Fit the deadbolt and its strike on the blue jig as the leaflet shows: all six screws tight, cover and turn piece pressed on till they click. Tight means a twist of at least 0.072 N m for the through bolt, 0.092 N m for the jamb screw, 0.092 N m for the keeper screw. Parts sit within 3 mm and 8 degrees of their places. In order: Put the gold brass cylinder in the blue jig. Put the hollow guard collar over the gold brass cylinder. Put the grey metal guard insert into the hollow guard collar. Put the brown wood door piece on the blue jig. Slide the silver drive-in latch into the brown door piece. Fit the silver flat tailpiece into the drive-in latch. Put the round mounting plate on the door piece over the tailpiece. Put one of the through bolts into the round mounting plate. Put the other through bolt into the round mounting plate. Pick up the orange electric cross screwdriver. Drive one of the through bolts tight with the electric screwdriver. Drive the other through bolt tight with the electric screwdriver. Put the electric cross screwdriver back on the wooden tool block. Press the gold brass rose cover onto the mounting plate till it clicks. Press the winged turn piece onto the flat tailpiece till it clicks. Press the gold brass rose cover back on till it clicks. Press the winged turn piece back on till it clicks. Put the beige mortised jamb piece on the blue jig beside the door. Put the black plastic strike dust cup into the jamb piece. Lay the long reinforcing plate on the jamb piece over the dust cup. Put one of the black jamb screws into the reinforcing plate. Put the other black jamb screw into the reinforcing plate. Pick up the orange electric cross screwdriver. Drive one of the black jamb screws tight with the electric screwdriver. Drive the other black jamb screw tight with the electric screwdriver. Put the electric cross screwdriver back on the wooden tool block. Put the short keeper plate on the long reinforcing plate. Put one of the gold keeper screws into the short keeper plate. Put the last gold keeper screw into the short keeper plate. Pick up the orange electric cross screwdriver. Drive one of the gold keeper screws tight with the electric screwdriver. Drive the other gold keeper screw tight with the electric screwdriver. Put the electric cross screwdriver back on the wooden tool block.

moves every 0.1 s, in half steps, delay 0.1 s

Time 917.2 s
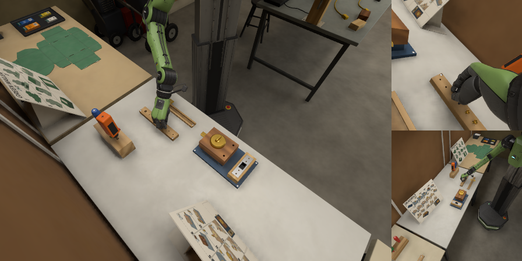C558 R465693380498600495466495406001t515539624i524555626m506555625r490541562e456617471

R501486502
R500486500500504500500
R502486499t501503499i499497499m500499500r500501499
R502486499500504500500
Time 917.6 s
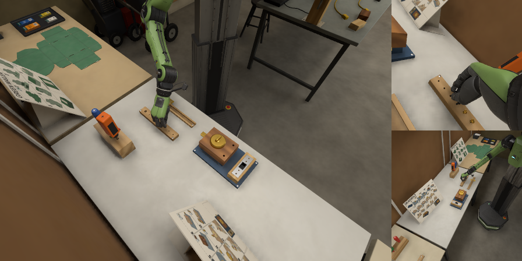C558 R465690380498600495464495407001t515539624i524555626m506555625r490541562e455616472

hold
hold
R500500500
hold
hold
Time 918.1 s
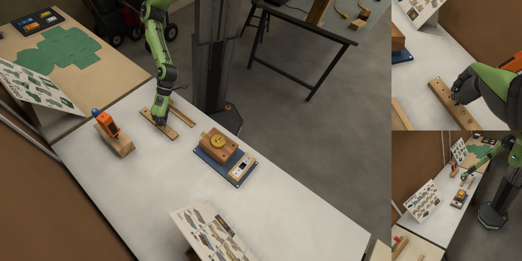C558 R465689380498600495463495407001t515539624i524554626m506555625r490542562e454616472

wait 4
R503492497
R508484491500504500500
R517470482500506500500
R527460473500506500500
R533452464500506500500
